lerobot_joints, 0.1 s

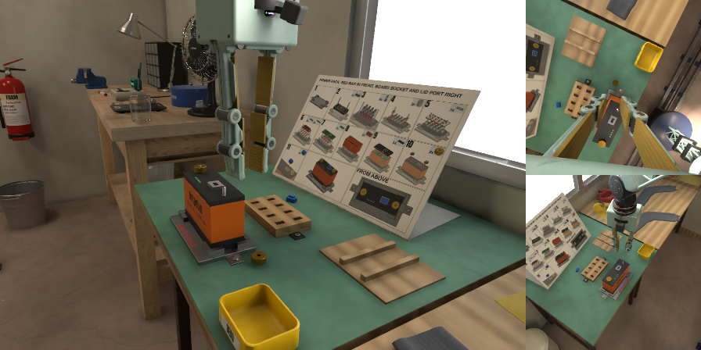R joints 19 45 89 0 47 -124, 845 -279 167, 0 0 -100, -96 -27 0, 35. Torso joints 155. Camera 620 -736 325, 46 82 -34, 88 -48 2
{"j1.pos": 18.9, "j2.pos": 44.6, "j3.pos": 88.6, "j4.pos": -0.1, "j5.pos": 47.0, "j6.pos": -124.4, "grip.pos": 20, "t1.pos": 155.0}

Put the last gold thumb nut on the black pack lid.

{"j1.pos": 19.7, "j2.pos": 45.1, "j3.pos": 87.6, "j4.pos": -0.1, "j5.pos": 47.5, "j6.pos": -133.7, "grip.pos": 20, "t1.pos": 155.0}
